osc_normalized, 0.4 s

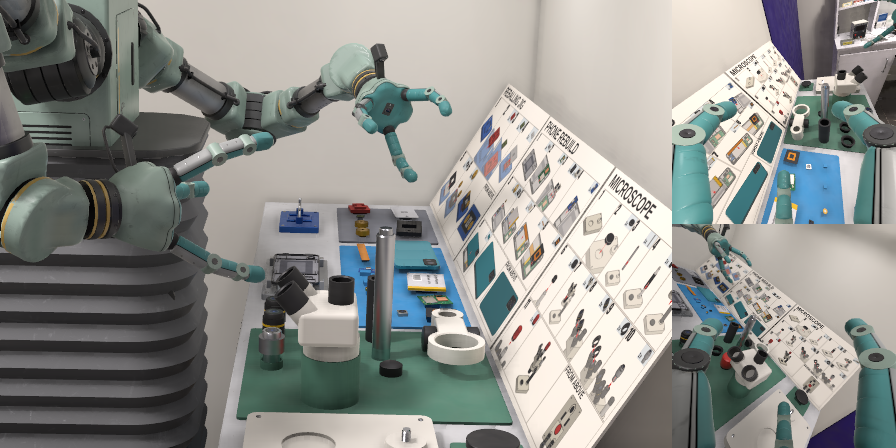R 284 -423 1029, 82 57 -7, 57 -82 3, 142, tips 0 -82 147, 71 41 147, -71 41 147. L 516 53 1020, 30 -90 -31, -88 -39 29, 118, tips 0 67 147, 58 -33 147, -58 -33 147. Base. Camera 348 -1605 1313, 4 97 -25, 100 -3 3

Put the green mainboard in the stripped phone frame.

[0.000, -0.002, -0.001, 0.000, 0.000, 0.000, -1.00, 0.000, 0.000, 0.000, 0.000, 0.000, 0.000, 0.000, 0.000, 0.000, 0.044, -0.056, -0.222, 0.306, 0.215, 0.154, -0.23, 0.000, -0.054, 0.001, -0.075, 0.045, -0.001, 0.075, 0.046, -0.001, 0.000, 0.000, 0.000]
